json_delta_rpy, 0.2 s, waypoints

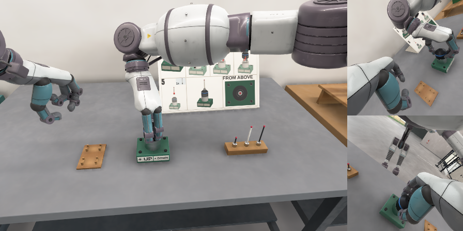R 753 56 949, 1 -1 -100, -96 27 -1, 40, tips 22 26 153, 34 86 155, 8 87 154. L 839 268 1015, 0 0 -100, -68 73 0, 13, tips 24 -35 133, 26 -82 136, 9 -55 93. Camera 298 224 1343, 72 -38 -58, -46 -89 1

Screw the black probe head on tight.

{"right": {"position": {"x": 0.9, "y": 0.7, "z": 0.0}, "rotation": {"roll": 0.9, "pitch": 0.4, "yaw": -26.0}, "grip": 0.21, "thumb": {"thumb_x": 2.6, "thumb_y": 33.0, "thumb_z": -9.3}, "index": {"index_x": -2.7, "index_y": -18.8, "index_z": -5.1}, "middle": {"middle_x": -0.3, "middle_y": -14.8, "middle_z": -5.0}}, "left": {"position": {"x": 0.4, "y": 0.3, "z": 0.0}, "thumb": {"thumb_x": 0.1, "thumb_y": 0.7, "thumb_z": 0.4}, "middle": {"middle_x": -0.8, "middle_y": -0.2, "middle_z": 0.1}}}
